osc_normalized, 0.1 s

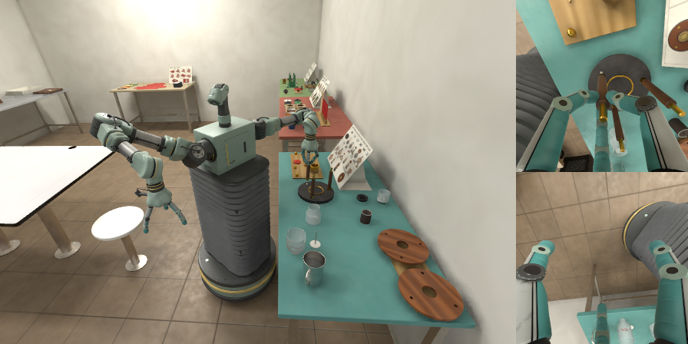R 172 -471 219, 0 0 -100, 0 100 0, 142, tips 0 -82 147, 71 41 147, -71 41 147. L 307 360 176, 0 0 -100, 56 83 0, 13, tips 0 15 146, 12 -7 146, -13 -7 146. Base. Camera 981 -751 867, -61 62 -50, 73 68 -4

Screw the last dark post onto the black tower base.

[0.000, 0.000, 0.000, 0.000, 0.000, 0.000, -1.00, 0.000, 0.000, 0.000, 0.000, 0.000, 0.000, 0.000, 0.000, 0.000, 0.000, 0.000, 0.000, 0.000, 0.000, 0.000, 1.00, 0.000, 0.000, 0.000, 0.000, 0.000, 0.000, 0.000, 0.000, 0.000, 0.000, 0.000, 0.000]
